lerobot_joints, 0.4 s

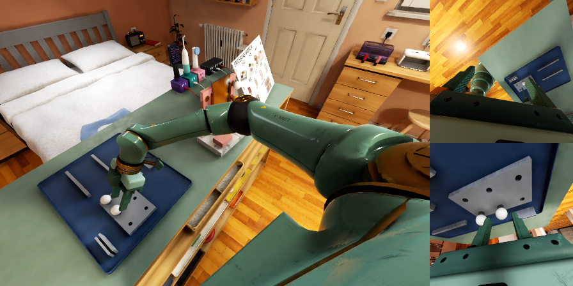R joints 75 16 -93 77 -98 60 117, 475 49 71, -8 56 -83, -99 -15 0, 44. L joints 130 72 -96 112 -127 144 -134, 371 369 393, 1 0 -100, 87 -50 0, 110. Torso joints 381. Base. Head -36 47. Camera 116 -47 578, 55 -40 -73, -59 -81 0
{"right_j1.pos": 75.3, "right_j2.pos": 16.5, "right_j3.pos": -93.5, "right_j4.pos": 76.9, "right_j5.pos": -97.9, "right_j6.pos": 59.7, "right_j7.pos": 117.3, "right_grip.pos": 40, "left_j1.pos": 129.6, "left_j2.pos": 71.9, "left_j3.pos": -95.8, "left_j4.pos": 111.5, "left_j5.pos": -126.6, "left_j6.pos": 143.8, "left_j7.pos": -133.8, "left_grip.pos": 100, "t1.pos": 381.1, "forward.pos": 0.0, "left.pos": 0.0, "turn_left.pos": 0.0, "pan.pos": -35.9, "tilt.pos": 47.1}

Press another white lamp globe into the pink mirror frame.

{"right_j1.pos": 73.6, "right_j2.pos": 14.0, "right_j3.pos": -93.8, "right_j4.pos": 74.0, "right_j5.pos": -98.3, "right_j6.pos": 58.3, "right_j7.pos": 117.1, "right_grip.pos": 40, "left_j1.pos": 129.6, "left_j2.pos": 71.9, "left_j3.pos": -95.8, "left_j4.pos": 111.5, "left_j5.pos": -126.6, "left_j6.pos": 143.8, "left_j7.pos": -133.8, "left_grip.pos": 100, "t1.pos": 381.1, "forward.pos": 0.0, "left.pos": 0.0, "turn_left.pos": 0.0, "pan.pos": -35.9, "tilt.pos": 47.1}
